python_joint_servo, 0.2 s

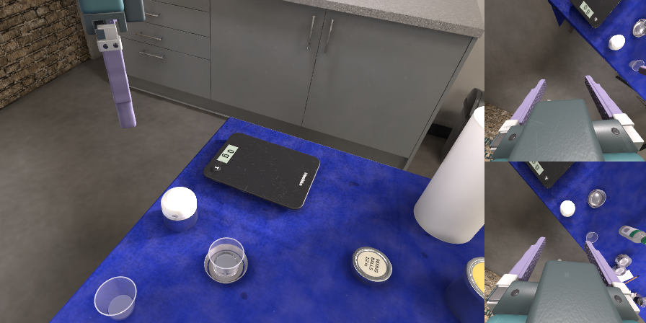R joints 2 46 -12 128 49 -109 36, 235 -257 268, 0 0 -100, 0 -100 0, 80. L joints 49 2 -68 106 52 -115 87, 241 -22 311, 0 0 -100, 0 -100 0, 80. Torso joints 849. Camera 240 -651 499, 29 68 -67, 94 -35 5
right.servo_j([0.029, 0.803, -0.210, 2.231, 0.850, -1.907, 0.628])
right.gripper.move(0.080)
left.servo_j([0.860, 0.034, -1.192, 1.843, 0.906, -2.010, 1.514])
left.gripper.move(0.080)
torso.move(0.849)

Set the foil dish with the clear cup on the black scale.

right.servo_j([0.032, 0.823, -0.208, 2.202, 0.850, -1.875, 0.623])
left.servo_j([0.860, 0.034, -1.193, 1.842, 0.905, -2.009, 1.513])
